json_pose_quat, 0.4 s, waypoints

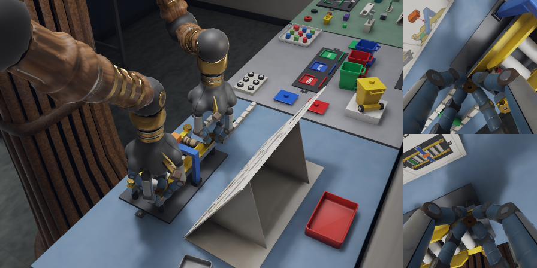R 438 -143 82, 0 0 -100, -94 -34 0, 19, tips 0 -19 178, 20 0 178, -1 20 178, -19 0 178. L 436 112 82, -1 -1 -100, -13 -99 1, 19, tips 0 20 179, 19 -1 179, 0 -19 178, -19 0 178. Base. Camera 917 -655 827, -43 64 -63, 84 54 -3
{"right": {"position": [0.438, -0.143, 0.082], "rotation": [0.001, -0.820, 0.572, -0.001], "gripper": 0.019, "thumb": [0.000, -0.019, 0.178], "index": [0.020, 0.000, 0.178], "middle": [-0.001, 0.020, 0.178], "ring": [-0.019, 0.000, 0.178]}, "left": {"position": [0.436, 0.112, 0.082], "rotation": [0.005, 0.998, -0.063, -0.003], "gripper": 0.019, "thumb": [0.000, 0.020, 0.179], "index": [0.019, -0.001, 0.179], "middle": [0.000, -0.019, 0.178], "ring": [-0.019, 0.000, 0.178]}, "base": [0.000, 0.000, 0.000]}

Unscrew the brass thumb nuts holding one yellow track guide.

{"right": {"position": [0.438, -0.144, 0.083], "rotation": [-0.002, -0.925, 0.380, 0.002], "gripper": 0.022, "thumb": [0.000, -0.020, 0.178], "index": [0.021, 0.000, 0.179], "middle": [-0.001, 0.022, 0.179], "ring": [-0.020, 0.000, 0.178]}, "left": {"position": [0.435, 0.112, 0.082], "rotation": [0.001, 0.988, 0.152, 0.002], "gripper": 0.022, "thumb": [0.000, 0.021, 0.179], "index": [0.021, -0.001, 0.179], "middle": [0.000, -0.020, 0.178], "ring": [-0.020, 0.000, 0.178]}}
